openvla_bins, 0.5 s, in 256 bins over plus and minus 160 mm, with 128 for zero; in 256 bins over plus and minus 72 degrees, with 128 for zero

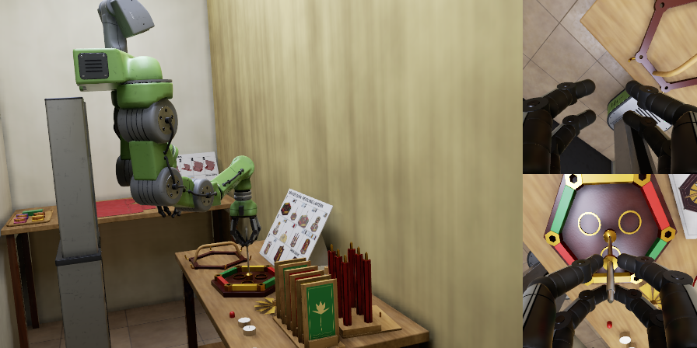R -54 233 1796, 6 99 14, 99 -4 -15, 12, tips 18 -13 147, 18 15 146, -18 6 145, -18 -6 145. L -370 162 2146, 5 99 14, 89 2 -46, 30, tips 18 23 147, 18 -23 147, -18 -23 147, -18 23 147. Base. Camera 642, -6 -99 -14

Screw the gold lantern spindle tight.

122 127 131 131 172 134 0 128 128 128 128 128 128 128 127 128 128 129 128 128 128 128 128 128 128 61 128 128 128 128 128 128 128 128 128 128 128 128 128 128 128
